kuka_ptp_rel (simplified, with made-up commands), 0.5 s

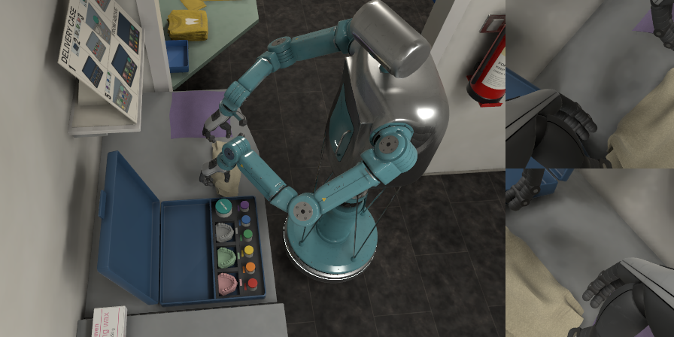R joints 60 20 -65 85 37 -81 51, 534 -83 72, -20 -2 -98, 98 8 -20, 40, tips 15 19 124, 21 74 125, 4 74 125. L joints 56 20 -55 84 34 -84 43, 544 108 80, -21 2 -98, -97 8 21, 40, tips 15 -19 125, 21 -74 126, 4 -74 126. Torso joints 379. Base. Camera 523 939 1454, -6 -54 -84, -100 6 4

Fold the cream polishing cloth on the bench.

R: PTP_REL {A1 0.11, A2 0.69, A3 0.36, A4 1.62, A5 0.31, A6 -1.08, A7 0.30}
L: PTP_REL {A1 0.29, A2 0.59, A3 0.50, A4 1.11, A5 0.53, A6 -1.02, A7 -0.09}
